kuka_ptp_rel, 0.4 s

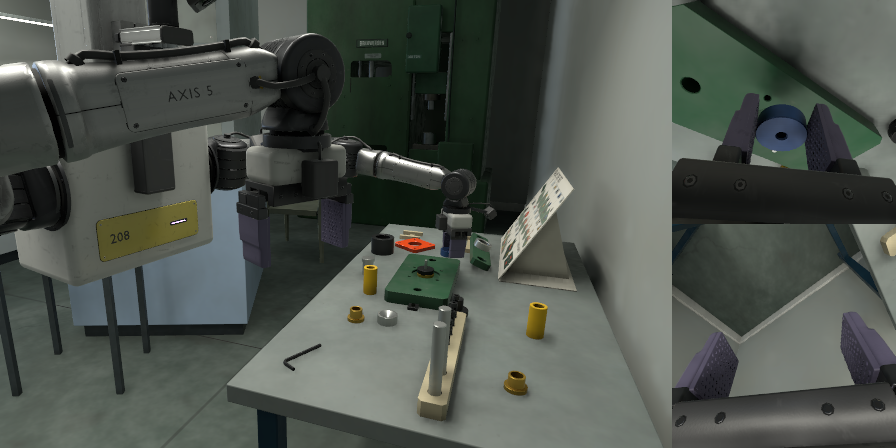R joints 107 33 -87 99 106 -99 85, 504 -125 1138, 0 0 -100, 30 96 0, 94. L joints 79 81 -87 81 89 -82 -144, 449 633 914, 0 1 -100, 60 -80 -1, 43. Torso joints 292. Base. Camera 791 -517 1288, -50 82 -26, 85 52 1

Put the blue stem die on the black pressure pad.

R: PTP_REL {A1 0.00, A2 -0.05, A3 0.00, A4 -0.10, A5 -0.03, A6 0.01, A7 -0.06}
L: PTP_REL {A1 -1.87, A2 5.98, A3 -0.10, A4 12.41, A5 -0.81, A6 1.89, A7 6.54}
L: GRIP(33.5)
